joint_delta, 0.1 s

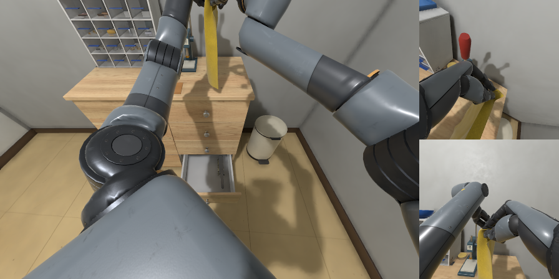R joints 106 -2 -67 54 30 -14 101, 524 453 1104, 3 87 -49, 67 35 66, 0, tips 16 40 124, 24 52 125, 6 53 125, -12 46 121. L joints 73 61 2 50 33 -87 84, 681 618 1082, 73 -37 -58, -18 -92 36, 0, tips 16 -38 124, 24 -52 125, 6 -51 125, -13 -48 121. Torso joints 415. Camera 104 54 1163, 44 44 -78, 71 -71 0

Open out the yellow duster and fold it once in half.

R500500500500500500500501t502515495i499491496m500494497r500501500 Lt502488495i499507497m500503498r499500500
